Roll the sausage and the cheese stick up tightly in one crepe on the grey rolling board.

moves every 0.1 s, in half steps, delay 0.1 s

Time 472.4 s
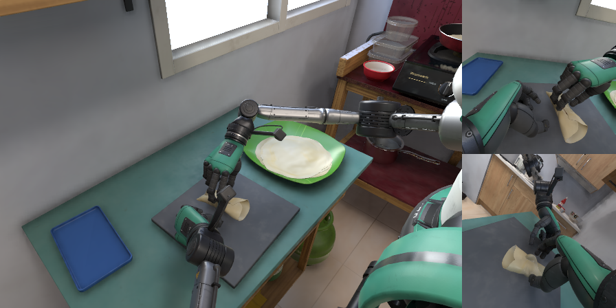C540 R497639376486596474454471416043t514518624i524575625m506576625r490540566l479539559e595602406 L489641360534571562588500452024t515481625i515426625m506457574r490460566l478461560e494597234

R496500493515500492500 L496500493
R496500493515500492500t500497500i500503500m500503500 L496498493
R495500494515500492500 L496496490
R498502494515500492500t500497500i500503500m500502500 L496496490
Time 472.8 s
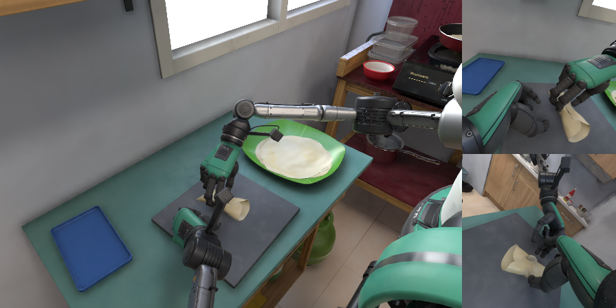C540 R496640375492599485453483414048t515516624i524578625m506578625r490540566l479539559e592599406 L488641358534571562588500452024t515481625i515426625m506457574r490460566l478461560e494596232

R498502494515500492500 L498496491
R498504494515500492500m500501500 L498498491
R497504497515500492500 L495498491
R497502497515500492500t500501500 L493498493
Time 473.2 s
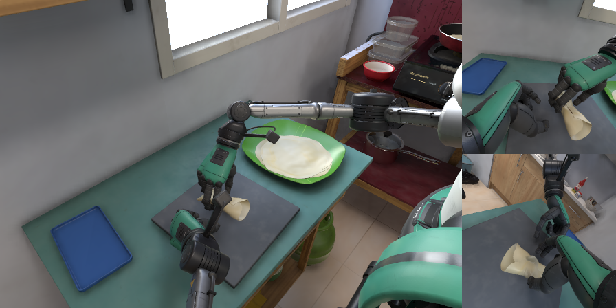C540 R496641374498600496452495412052t515513624i524580625m506580625r490540566l479539559e589596406 L487640356534571562588500452024t515481625i515426625m506457574r490460566l478461560e494594231

R499502496516500491500i500499500m500499500 L496498496
R499504496516500491500t500502500i500497500m500498500
R499506496515500492500t500504500i499498500r500500499 L500498497
R497504497513500494500t500502500m500498500r499500500
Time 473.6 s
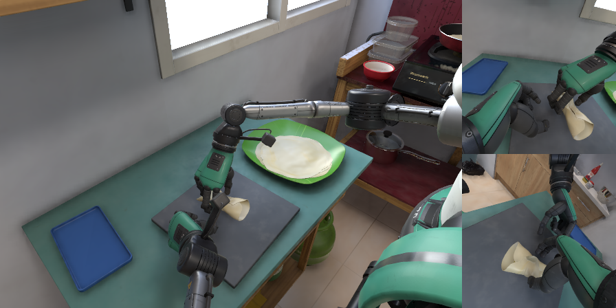C540 R496642374504600507452508413049t515515624i524578625m506579625r490540566l479539559e585593404 L486640355534571562588500452024t515481625i515426625m506457574r490460566l478461560e494592230

R500502500510500496500t500502500i500499500 L500498500
R501498501506498498500t500504500i500497500m500498500r500501498l500500498
Rt500503500i500496500m500497500r501500500l500499500
R501500501501500499500t500503500i500499500m500498500l500499500
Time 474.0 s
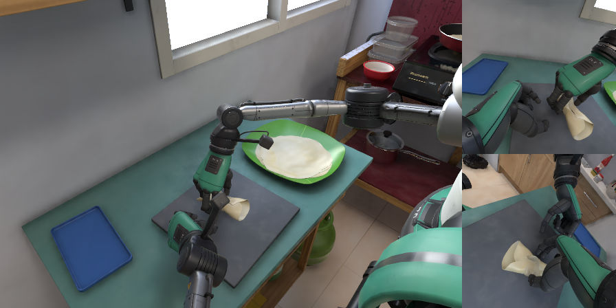C540 R496642374507599514453515413043t515519624i523576625m506577625r490540565l479539558e583591403 L486640355534571562588500452024t515481625i515426625m506457574r490460566l478461560e494592230

R501500501t500501500i500499500r500500501l500500501
R503498500503500500500t500501500
Rt500505499i500498500m500497499r499500498l500501499
R501500501501500499500t500504500i500496500m500495500r499500500l501500500
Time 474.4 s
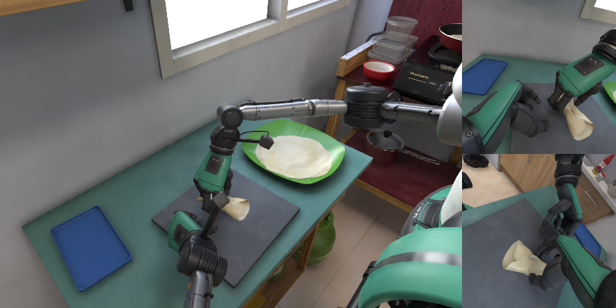C540 R496642374508599515453517413040t515520624i523575625m506575625r490540566l479539559e583591403 L486640355534571562588500452024t515481625i515426625m506457574r490460566l478461560e494592230

Rr500500501l500500501
Rt500503501i500496501m500496501l500500501
Ri500496500m500496500
R503500500t500501500i500499500m500499500
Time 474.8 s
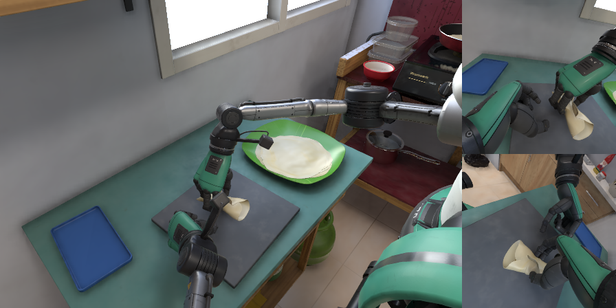C540 R496642375508598515453517413031t515524625i523570626m506570626r490540566l478539560e583590403 L486640355534571562588500452024t515481625i515426625m506457574r490460566l478461560e494592230

Rt500508498i500497499m500496499r500500498l500500498
Rr500500497l501500497
Rr500500497
Rm500496499r500500497l501501497 L500500500
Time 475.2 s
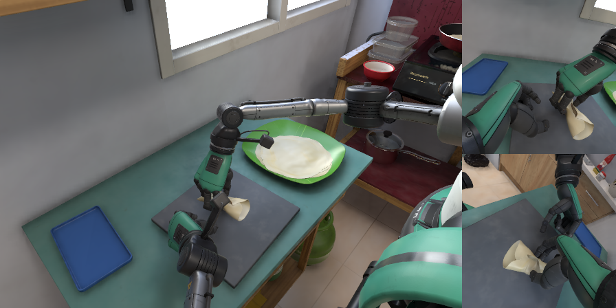C540 R497642375508598515453517413029t515526624i524569625m506569625r490540564l479539558e583590404 L486640355534571562588500452024t515481625i515426625m506457574r490460566l478461560e494592230

Rr500500497
Rl500500498
Rr500501498l500501498
hold
hold
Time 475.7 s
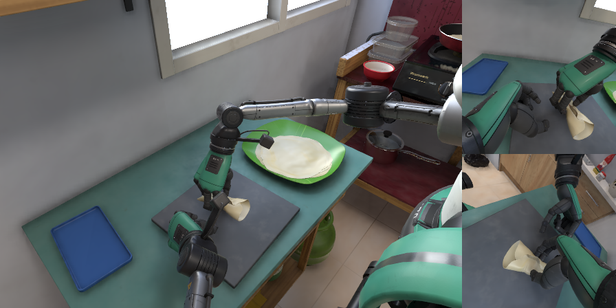C540 R497642374508598515453517413027t515527624i524569625m506569625r490541560l479541554e583590404 L486640355534571562588500452024t515481625i515426625m506457574r490460566l478461560e494592230

Rt500504500
R500504500t500502500i500498500m500498499r500500502l500500502
Rt500497500i500501500m500501500r500498503
Rt500496500i500502500m500502500r500498504l501498504
Rt500495500i500504500m500503500l500498504
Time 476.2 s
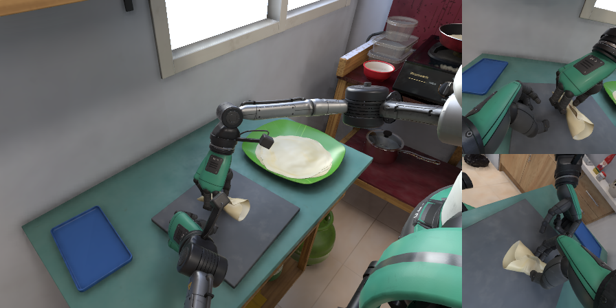C540 R496642374508598515453518414029t515526624i524569625m506569625r491540561l479541555e583590403 L486640355534571562588500452024t515481625i515426625m506457574r490460566l478461560e494592230

Rt500496500i500502500m500503500r500500502
Rt500497500i500502500l500500502
R500498500499500501500r500501501
R500500500e503494503
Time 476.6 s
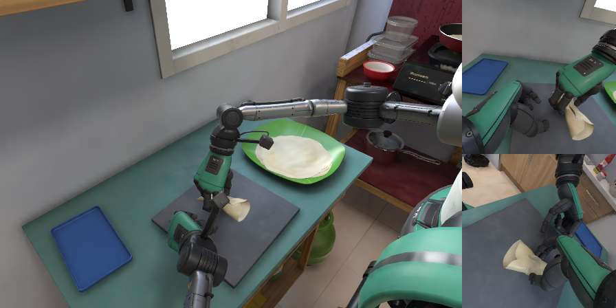C540 R496642375508598515453517413037t515521624i524572625m506573625r491539565l478539559e583591403 L486640355534571562588500452024t515481625i515426625m506457574r490460566l478461560e494592230

R500504500499500501500r499501501
R500504500
Rr500500501
hold
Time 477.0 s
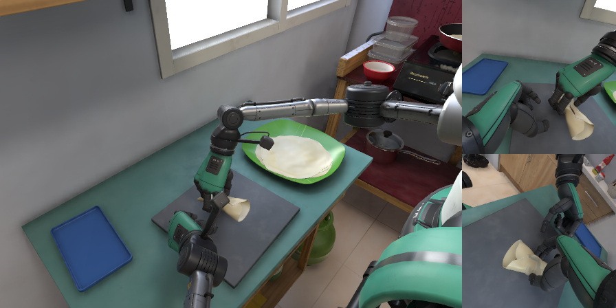C540 R496643374507599514453516413038t515520624i524573625m506573625r490540566l479539560e583590404 L486640355534571562588500452024t515481625i515426625m506457574r490460566l478461560e494592230

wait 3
R501500501t500501500m500499500
Rt500503500i500499500m500498500r500500499l500500499
R500498503t500506499i500498500m500497499r500500497l500500497
Ri500497500
Rt500504500m500497500r500500497l501500497
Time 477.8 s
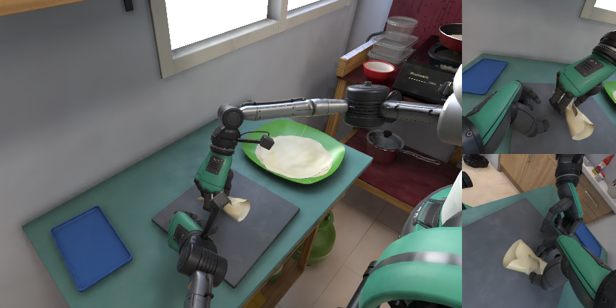C540 R496643375507599514453516413033t515524624i524572625m506571625r490540564l478539558e583590404 L486640355534571562588500452024t515481625i515426625m506457574r490460566l478461560e494592230

Ri500498500r500500497
Rt500504500l500501498
Rt500505499i500497499m500497499r500501498l500501498
Rm500496499
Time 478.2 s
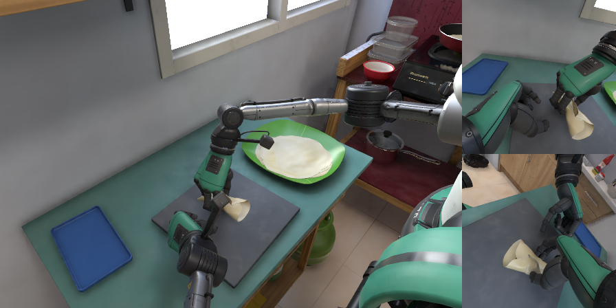C540 R496643375507599514453516413032t515524624i524571625m506570626r490540561l479540555e583590404 L486640355534571562588500452024t515481625i515426625m506457574r490460566l478461560e494592230

R500502500r499501499
Rr499501499
hold
hold
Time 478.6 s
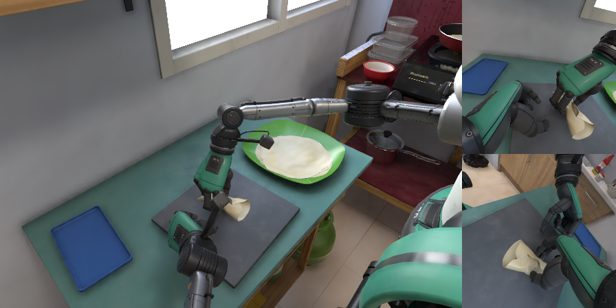C540 R496642375507599514453516413030t515525624i524570625m506570625r490541560l479540554e583590404 L486640355534571562588500452024t515481625i515426625m506457574r490460566l478461560e494592230

hold
R501502501497500500500
R503502503496500501500
R502502506493500504500
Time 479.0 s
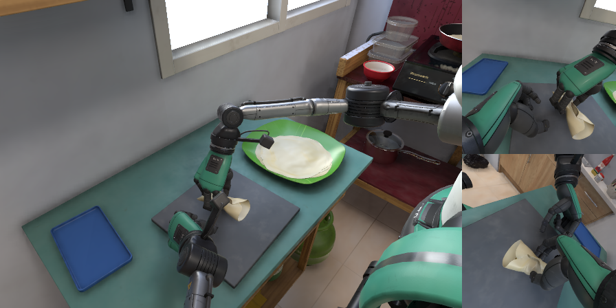C540 R496642375507599513453515413030t515525624i524570625m506570625r490541559l479540554e583590404 L486640355534571562588500452024t515481625i515426625m506457574r490460566l478461560e494592230

R502500506490500506500
R504500504485500508500
R504500504485500508500
R502500506485500508500
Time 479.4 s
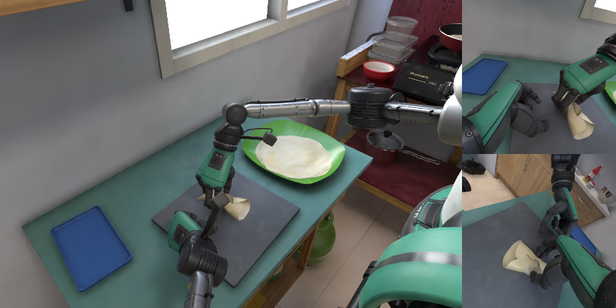C540 R497642375503600507453507412030t515525624i524570625m506570625r490541559l479540554e586592405 L486640355534571562588500452024t515481625i515426625m506457574r490460566l478461560e494592230

R504500507485500508500
R504500507485500508500
R502500506485500508500
R502500506485502508500
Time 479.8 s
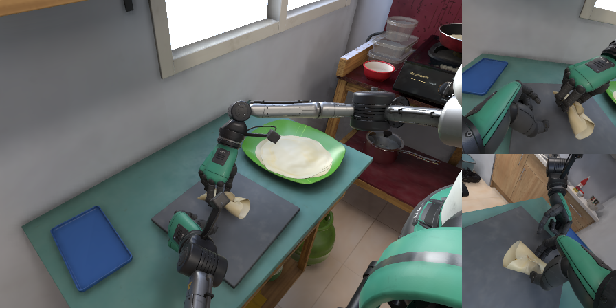C540 R497642376497600495453494412030t515525624i524570625m506570625r490541559l479540554e589595406 L486640355534571562588500452024t515481625i515426625m506457574r490460566l478461560e494592230

R503500503487502506500
R503500503490500504500
R503500503493500504500
hold
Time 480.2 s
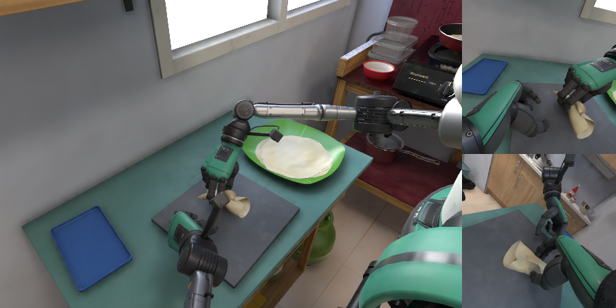C540 R497641376493599487453485413030t515525624i524570625m506570625r490541559l479540554e592598406 L486640355534571562588500452024t515481625i515426625m506457574r490460566l478461560e494592230

R500500500
hold
hold
hold
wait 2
